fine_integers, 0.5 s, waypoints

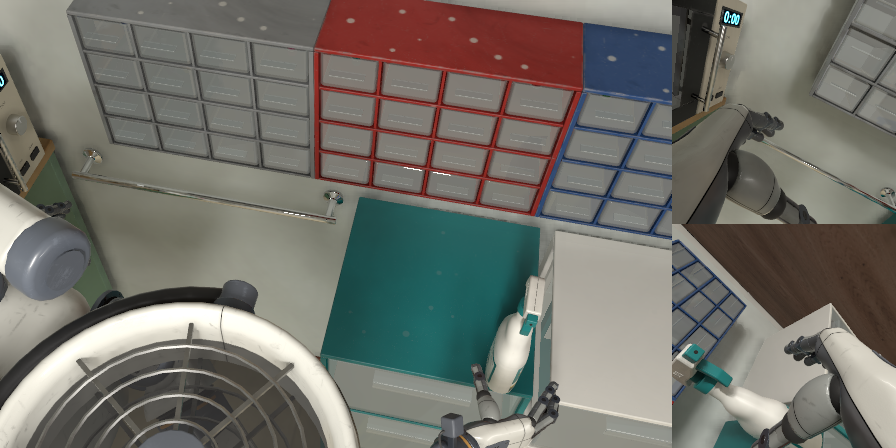R 261 -639 1049, 98 -8 -19, -8 -100 1, 96, tips 15 -12 123, 21 106 124, 4 106 125, -13 107 122, -28 104 102. L 374 140 1056, 61 -65 -45, -77 -62 -16, 96, tips 15 12 123, 21 -106 124, 4 -106 125, -13 -107 122, -28 -104 102. Camera -272 -450 2070, 60 11 -79, 21 -98 2
26111,-63850,104854,23812,-893,19625,9600,1495,-1202,12307,2112,10568,12423,395,10621,12530,-1255,10670,12162,-2815,10436,10222,37368,14045,105563,21307,-11591,14260,9600,1506,1197,12309,2112,-10565,12424,397,-10619,12530,-1256,-10691,12154,-2815,-10437,10222

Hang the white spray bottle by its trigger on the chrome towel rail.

26129,-63854,100296,23809,-897,19632,9600,1493,-1193,12310,2112,10562,12425,393,10616,12531,-1256,10666,12164,-2815,10434,10224,37358,14040,101041,21309,-11582,14263,9600,1503,1196,12310,2112,-10562,12425,397,-10616,12531,-1257,-10692,12153,-2815,-10435,10223
